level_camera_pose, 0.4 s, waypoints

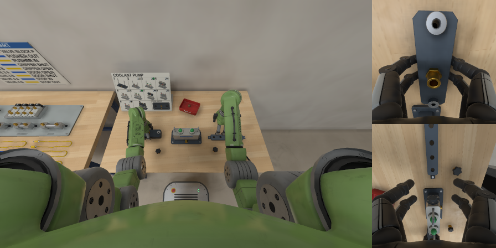R 200 672 367, 0 100 0, 1 0 -100, 73, tips 19 -45 146, 18 45 146, -18 45 147, -18 -45 147. L -274 825 393, 0 100 0, 0 0 100, 49, tips 18 32 146, 18 -33 146, -18 -33 146, -18 32 146. Base. Head 0 60. Camera 853, 0 87 50, 100 0 0
R550668342500600500501500400073t500500500i500500500m500500500r500500500 L431706348500600500500500600049t500500500i500500500m500500500r500500500 B500500500 E500500

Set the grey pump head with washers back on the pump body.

R550668342500600500501500400074i500501500 L431704348500600500500500600034t500464485i500550475m500550475r500451475 B500500501
